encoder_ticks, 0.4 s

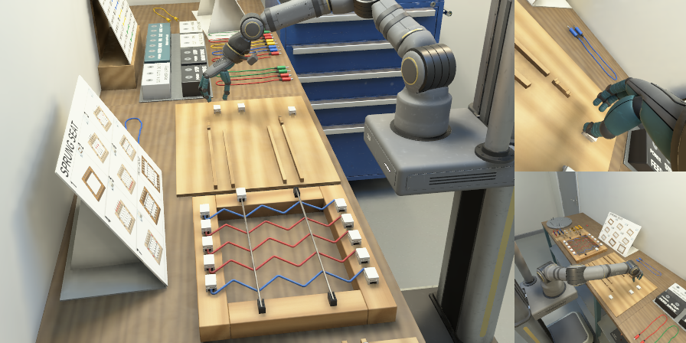R joints 75 60 65 83 -51 36 -7, 555 -252 70, 0 0 -100, 100 1 0, 30, tips 13 18 105, 20 61 105, 5 61 105. Torso joints 575. Base. Camera 621 1302 743, -10 -86 -51, -99 12 -2
2899,2731,2787,2994,1470,2453,1964,30,13,18,105,20,61,105,5,61,105,575,0,0,2048

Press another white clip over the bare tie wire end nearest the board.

2889,2799,2772,2917,1472,2461,1891,30,13,18,105,20,61,105,5,61,105,575,0,0,2048
